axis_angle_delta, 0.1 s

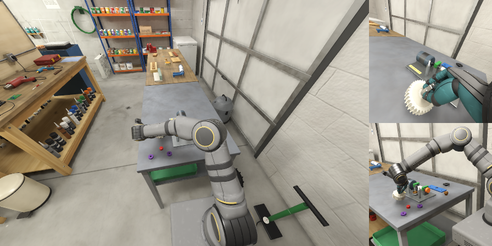R 539 219 78, 50 17 -85, 33 -94 1, 0, tips 12 32 104, 22 50 107, 5 40 103. Base. Camera 21 148 626, 72 -11 -69, -15 -99 0

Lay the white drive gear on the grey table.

position: -0.2 0.6 -2.0; rotation: 0.54 -0.74 -0.41 2.6; gripper: 0.0; thumb: 0.0 0.3 -0.1; index: -0.2 -0.7 -0.2; middle: 0.1 0.2 0.1
base: 0.0 0.0 0.0
